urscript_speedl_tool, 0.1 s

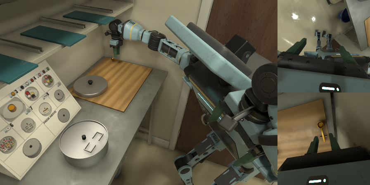R -136 654 1252, 0 100 0, 36 0 93, 36. L 232 376 297, -7 98 20, -28 -21 94, 110. Base. Camera 1582, 2 63 78, 100 -4 0

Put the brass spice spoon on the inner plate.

speedl(in_tool([-0.004, -0.020, 0.031, 0.00, 0.00, 0.08]), a=5) # right
rq_move(213) # right
speedl(in_tool([0.000, 0.000, 0.000, 0.00, 0.00, 0.00]), a=5) # left
rq_move(0) # left
set_base([0.000, 0.000, 0.00])
